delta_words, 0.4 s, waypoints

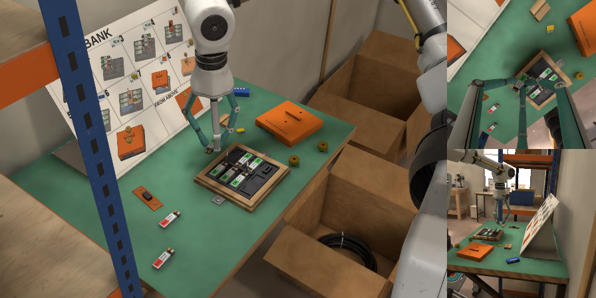R -25 650 751, 0 100 0, 92 0 -39, 17, tips 0 -19 199, 9 9 197, -9 9 197. Camera 1582, 0 66 75, 100 1 0

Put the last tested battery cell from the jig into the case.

R right 24 down 3 away 17 cw 7 close 2t500502499i500499499m501499500
